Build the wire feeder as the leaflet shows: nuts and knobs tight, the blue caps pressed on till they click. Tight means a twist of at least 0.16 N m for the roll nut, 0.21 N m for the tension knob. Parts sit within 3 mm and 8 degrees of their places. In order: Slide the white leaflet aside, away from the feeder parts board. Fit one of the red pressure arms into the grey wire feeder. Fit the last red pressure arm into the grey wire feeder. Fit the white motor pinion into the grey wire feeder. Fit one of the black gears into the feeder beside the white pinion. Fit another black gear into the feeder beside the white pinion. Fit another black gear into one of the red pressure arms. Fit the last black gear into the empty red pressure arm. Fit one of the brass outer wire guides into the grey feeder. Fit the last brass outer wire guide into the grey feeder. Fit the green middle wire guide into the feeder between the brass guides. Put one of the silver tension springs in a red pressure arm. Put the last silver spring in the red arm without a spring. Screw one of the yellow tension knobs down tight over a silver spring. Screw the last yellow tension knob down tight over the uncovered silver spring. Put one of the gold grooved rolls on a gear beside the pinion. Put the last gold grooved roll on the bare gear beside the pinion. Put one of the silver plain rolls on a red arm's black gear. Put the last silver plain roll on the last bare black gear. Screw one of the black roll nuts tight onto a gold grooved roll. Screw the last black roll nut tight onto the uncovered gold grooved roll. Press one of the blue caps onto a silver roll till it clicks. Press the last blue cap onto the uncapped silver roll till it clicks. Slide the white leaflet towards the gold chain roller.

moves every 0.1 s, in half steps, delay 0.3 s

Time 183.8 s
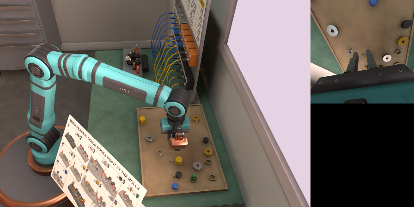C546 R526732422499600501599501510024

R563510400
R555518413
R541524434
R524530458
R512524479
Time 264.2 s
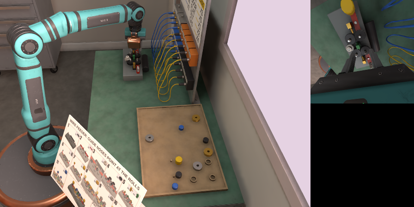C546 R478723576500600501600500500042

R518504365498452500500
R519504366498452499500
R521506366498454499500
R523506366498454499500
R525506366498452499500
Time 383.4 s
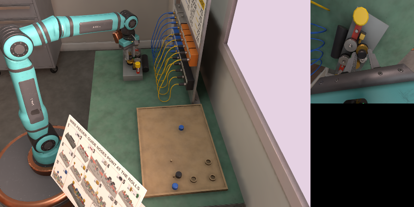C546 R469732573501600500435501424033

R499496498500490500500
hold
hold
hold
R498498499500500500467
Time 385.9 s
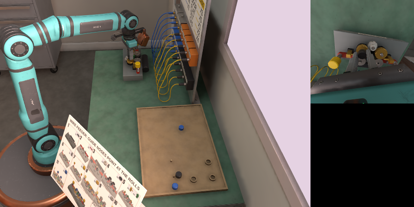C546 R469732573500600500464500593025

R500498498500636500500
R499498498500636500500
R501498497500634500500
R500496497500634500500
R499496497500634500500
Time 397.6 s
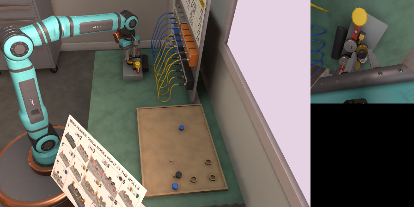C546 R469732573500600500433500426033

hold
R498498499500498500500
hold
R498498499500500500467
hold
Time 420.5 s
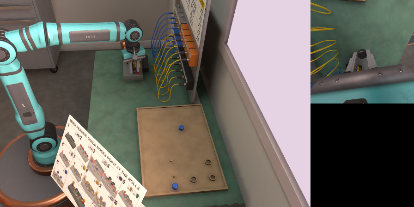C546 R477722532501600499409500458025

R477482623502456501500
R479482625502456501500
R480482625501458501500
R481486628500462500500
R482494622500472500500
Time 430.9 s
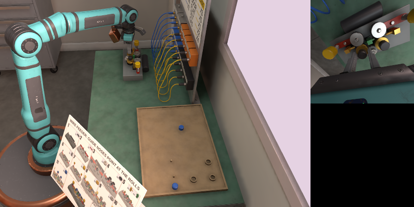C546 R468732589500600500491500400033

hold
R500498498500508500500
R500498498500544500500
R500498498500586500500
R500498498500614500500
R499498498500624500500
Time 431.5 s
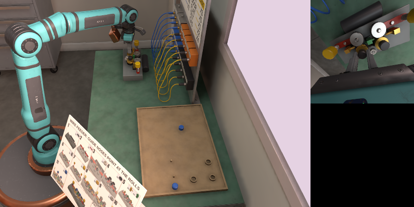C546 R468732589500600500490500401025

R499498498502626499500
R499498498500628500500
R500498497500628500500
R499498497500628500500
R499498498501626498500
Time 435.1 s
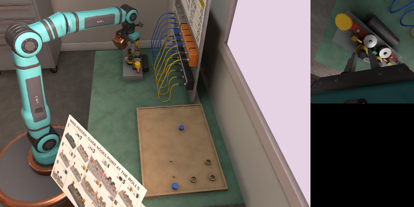C546 R468732589500600500582500443033

R499498498500374500500
R500496498500374500500
R498496498500374500500
R498496498500374500500
R499498497500372500500
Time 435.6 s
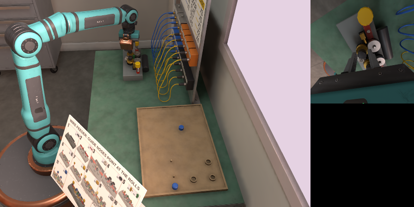C546 R468732589500600500600500499033

R498498499500374500500
R499498499500374500500
R499498498502374499500
R498498496502372499500
R497498497500372500500
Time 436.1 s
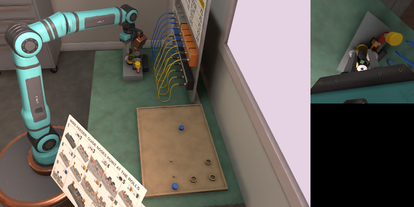C546 R468732589500600500557500582033

R498496498500374500500
R500496500500374500500
R501496498500374500500
R499498497500374500500
R497498497500374500500
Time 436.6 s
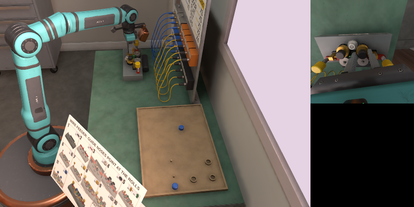C546 R468732589500600500464500593033

R499498498500374500500
R499498498500372500500
R500498498500372500500
R498498498500374502500
R498496498500374502500
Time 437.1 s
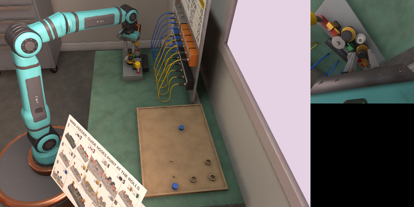C546 R468732589500600500403501523033

R501496498500374500500
R499498497500374500500
R499498499500378500500
R499498498500398500500
R499498498500424500500
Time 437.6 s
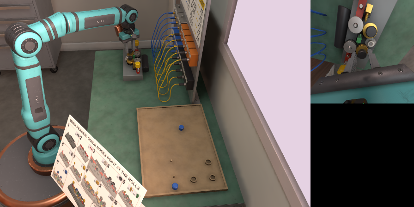C546 R468732589500600500426500432033

R499498498500458500500
hold
R498498498500496500500
R498498498
R498498498500500500467
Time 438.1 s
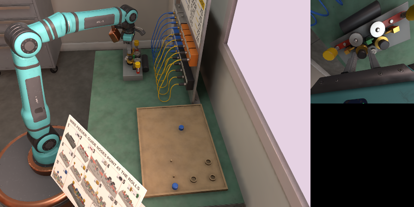C546 R468732589500600500488500401033

hold
hold
hold
R500498498500508500500
R500498498500544500500
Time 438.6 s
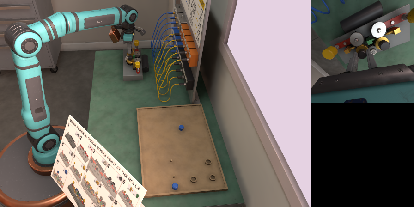C546 R468732589500600500490500400025

R500498498500584500500
R500498498500614500500
R499498498500624500500
R499498498500626500500
R500498497500626500500
R500498497500628500500
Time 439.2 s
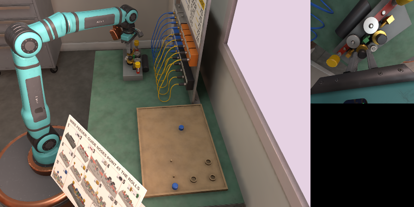C546 R468732589500600500451500413025

R499498497500628500500
R499498498500628500500
R498498496502626500500
R498498496502626500500
R499498496500626500500
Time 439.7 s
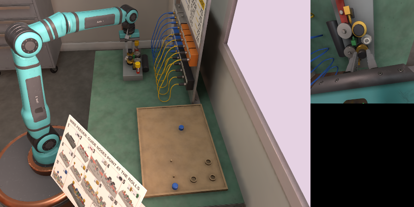C546 R468732589500600500400500491025

R498498496500626500500
R497498497500626500500
R497498497500628500500
R497498496500628500500
R499496498500628500500
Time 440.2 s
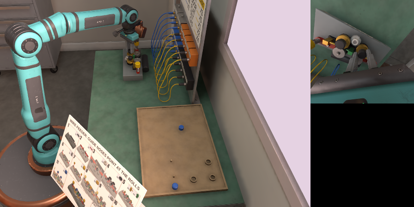C546 R468732589500600500436500577025

R498496498500626500500
R498496498500626500500
R498496499500626500500
R499496498500626500500
R499496498500626500500
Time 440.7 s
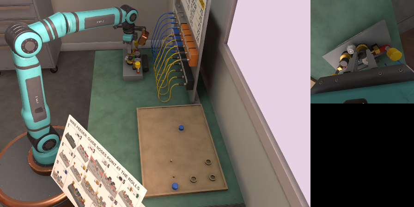C546 R468732589500600500529500596025

R498496499500628500500
R498496499502628501500
R499496497502628501500
R498496498502622500500
R498496498500602500500
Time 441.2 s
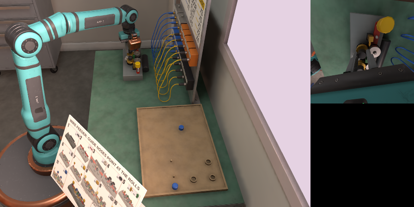C546 R468732589500600500595500531025

R499496498500574500500
R499496498500542500500
hold
hold
hold
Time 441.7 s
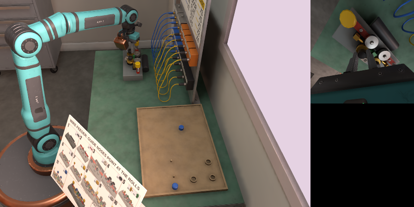C546 R468732589500600500586500449025

R499496498500500500510
R499496498500500500508
R499498498500494500500
R499498498500458500500
R499498498500416500500
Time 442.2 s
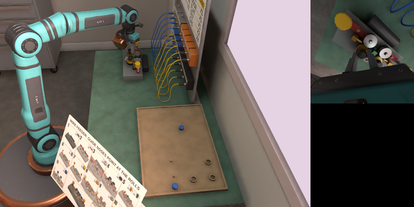C546 R468732589500600500582500442035

R499498498500384500500
R499498498500374500500
R498498498500374498500
R498496498500374498500
R498496498500374500500
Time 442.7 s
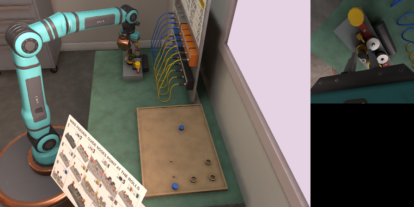C546 R468732589500600500598500479033

R499496497500372500500
R499498497500372500500
R499498499501374499500
R499498498502374499500
R499498498500374500500
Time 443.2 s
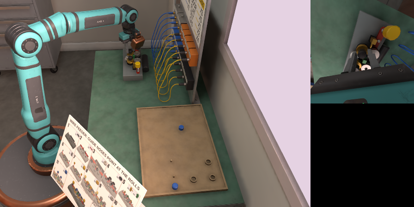C546 R468732589500600500572500569033

R500498498500374500500
R498498498500374500500
R498496498500374500500
R499496497500372500500
R499496497500372500500
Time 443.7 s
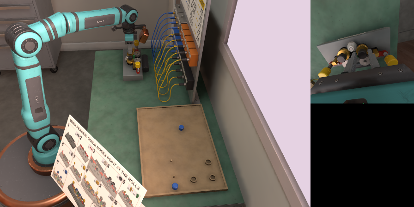C546 R468732589500600500483500599033

R499498499500374500500
R499498498500374500500
R499498498500374500500
R500498498500374502500
R500498498500374502500
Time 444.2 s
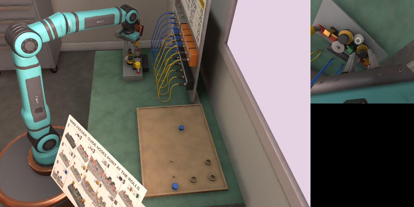C546 R468732589501600500409501541033

R498498498500372500500
R499498497500372500500
R498496499500374500500
R499496499500378500500
R499498498500398500500
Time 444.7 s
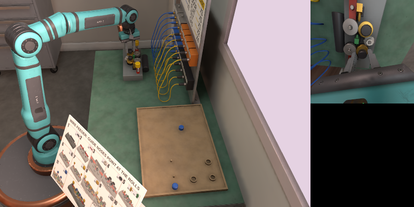C546 R468732589500600500414500448033

R499498498500426500500
R499498498500458500500
hold
hold
R498498498
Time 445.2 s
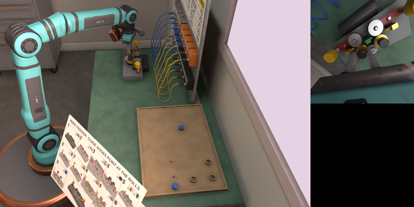C546 R468732589500600500482500402033

R500498498500500500467
hold
R500498498
hold
R500498498500508500500
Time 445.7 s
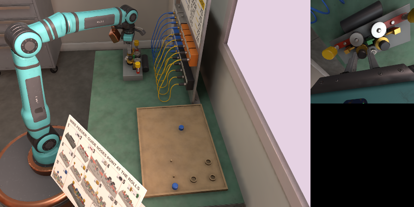C546 R468732589500600500490500400026

R500498498500544500500
R500498498500584500500
R500498498500614500500
R499498498500626500500
R499498498500628500500
R499498498500628500500
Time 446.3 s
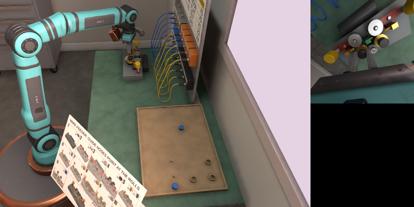C546 R468732589500600500468500405025

R500498497500626500500
R499498497500626500500
R499498498500626500500
R498498498500626500500
R498498498500626500500
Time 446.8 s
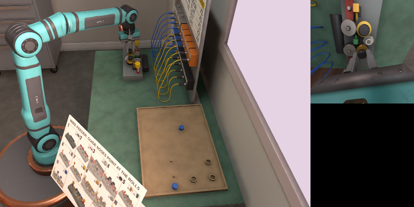C546 R468732589500600500404500472025

R499498496500628500500
R498498496502628499500
R497498497502628499500
R498498499500626500500
R499498497500626500500
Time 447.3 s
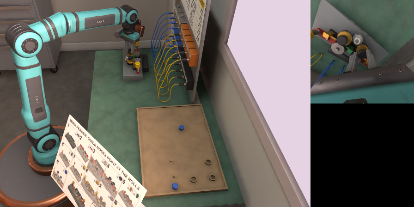C546 R468732589500600500423500564025

R499498498500626500500
R498498498500626500500
R498498498500626500500
R499498498500628500500
R499496498500628500500
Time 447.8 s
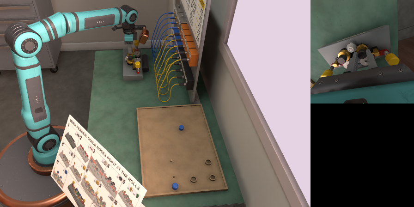C546 R468732589500600500509500600025

R499496498500628500500
R498496499500626500500
R499496497502626501500
R499496497502626501500
R498496498500622500500
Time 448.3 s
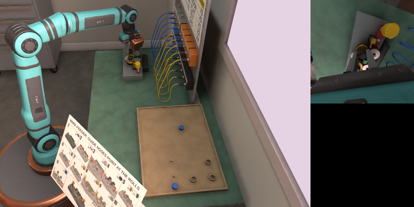C546 R468732589500600500588500548025

R498496498500602500500
R499496498500576500500
R499496498500542500500
R499496498500518500500
hold
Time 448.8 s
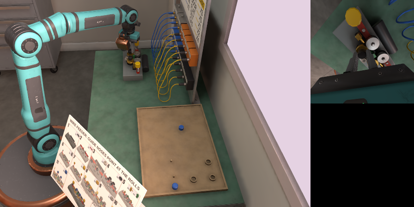C546 R468732589500600500591500459025

hold
hold
R499496498500500500510
R499496498500500500508
hold
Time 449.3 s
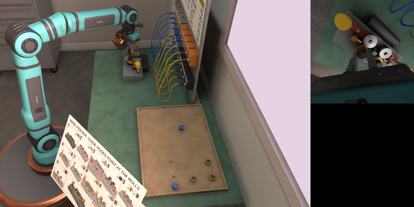C546 R468732589500600500582500442025

hold
R499498498500476500500
R499498498500432500500
R499498498500392500500
R498498496500372500500
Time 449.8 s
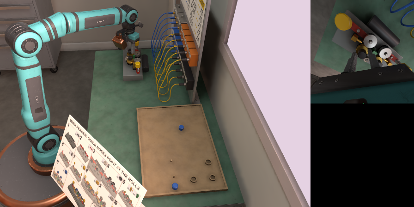C546 R468732589500600500582500443033

R499498496500366500500
R498498498500366500500
R498498498500366500500
R498496499500366500500
R499496497501364498500
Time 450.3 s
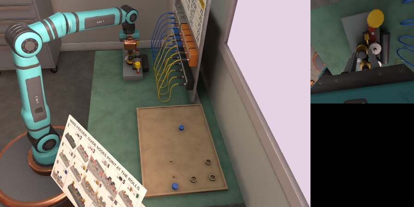C546 R468732589500600500597500523033

R499496499501364499500
R499498498502366499500
R499498498500366500500
R500498498500366500500
R498498498500366500500
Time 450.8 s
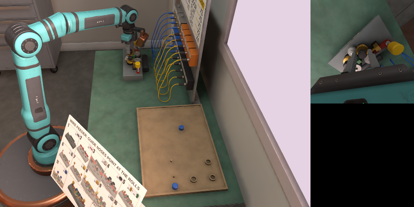C546 R468732589500600500530500595033

R498498498500366500500
R499498497500366500500
R500496497500366500500
R499496499500366500500
R499496498500366500500
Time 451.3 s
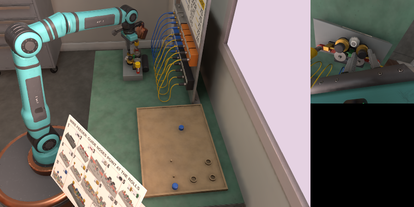C546 R468732589500600500434500575033

R499498498500366500500
R500498498500364500500
R498498498500364502500
R499498498499366502500
R498498499500366500500
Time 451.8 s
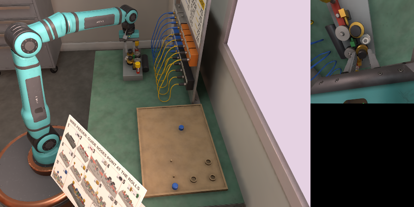C546 R468732589501600500402501482033

R498498499500366500500
R499496498500366500500
R499496498500380500500
R500498498500406500500
R500498498500438500500
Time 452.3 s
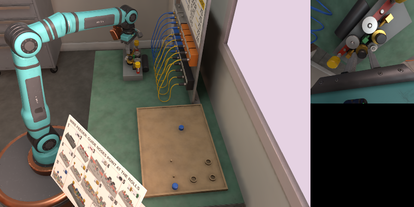C546 R468732589500600500466500406033

hold
R498500498
R498500498500498500500
hold
hold
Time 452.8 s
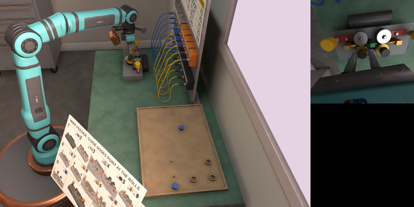C546 R468732589500600500521500402033

R498496500500500500467
hold
hold
hold
R498496498500524500500
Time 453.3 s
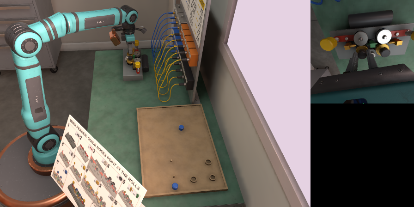C546 R468733589500600500522500402025

R498496498500566500500
R498496498500606500500
R498496498500624500500
R500496498500630500500
R499496498500630500500
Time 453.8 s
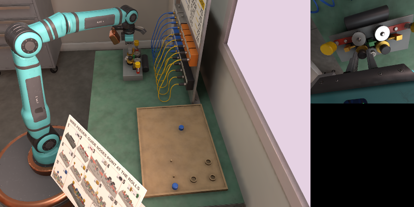C546 R468733589500600500499500400025

R499496498500630500500
R499496498500630500500
R500496497501630498500
R499496497501630498500
R499496498500630500500
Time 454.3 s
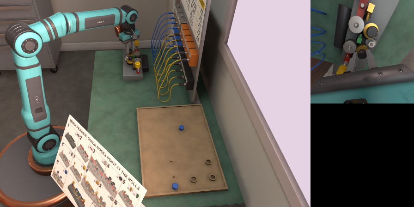C546 R468733589500600500416500446025

R498496498500630500500
R498496498500630500500
R499496498500630500500
R499496498500630500500
R499496499500630500500
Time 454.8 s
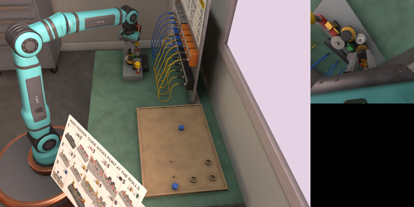C546 R468733589500600500409500542025

R500496497500630500500
R499496497500630500500
R499496498500630500500
R498496498500630500500
R498496498500630500500
